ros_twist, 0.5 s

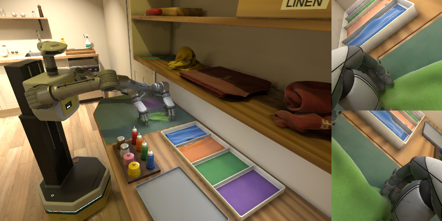R 617 31 16, 0 0 -100, 61 -79 0, 43, tips 14 21 134, 25 80 136, 7 80 135, -11 44 71. L 795 105 18, 1 -2 -100, -52 85 -2, 39, tips 14 -23 134, 25 -79 135, 7 -78 135, -11 -44 71. Base. Camera 796 -1111 699, -2 89 -46, 100 3 2

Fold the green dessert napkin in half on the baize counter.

right_twist: {linear: {x: 0.000, y: 0.000, z: -0.001}, angular: {x: 0.00, y: 0.00, z: 0.00}}
right_gripper: {position: 0.026}
right_thumb: {thumb_x: 0.004, thumb_y: 0.019, thumb_z: 0.000}
right_index: {index_x: 0.001, index_y: -0.021, index_z: 0.000}
right_middle: {middle_x: 0.000, middle_y: -0.020, middle_z: 0.000}
right_ring: {ring_x: 0.000, ring_y: 0.000, ring_z: 0.000}
left_twist: {linear: {x: 0.000, y: 0.000, z: 0.000}, angular: {x: 0.00, y: 0.00, z: 0.00}}
left_gripper: {position: 0.023}
left_thumb: {thumb_x: 0.003, thumb_y: -0.020, thumb_z: -0.001}
left_index: {index_x: -0.001, index_y: 0.020, index_z: 0.001}
left_middle: {middle_x: 0.000, middle_y: 0.019, middle_z: 0.000}
left_ring: {ring_x: 0.000, ring_y: 0.000, ring_z: 0.000}
cmd_vel: {linear: {x: 0.000, y: 0.000}, angular: {z: 0.000}}
